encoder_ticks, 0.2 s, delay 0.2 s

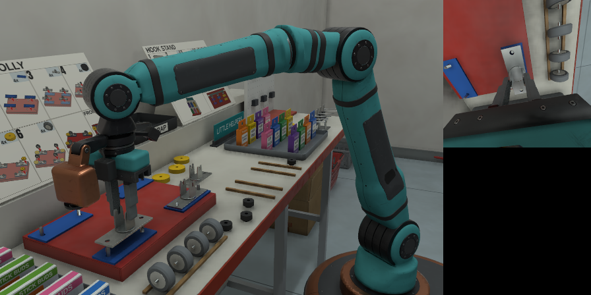R joints -55 19 80 0 82 -34, 513 641 104, 0 -1 -100, -100 3 0, 29. Base. Camera 38 1196 447, 41 -86 -30, -90 -43 -2
1425,2260,2957,2048,2976,1664,29,0,0,2048

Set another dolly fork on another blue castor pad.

1425,2259,2963,2048,2967,1671,17,0,0,2048
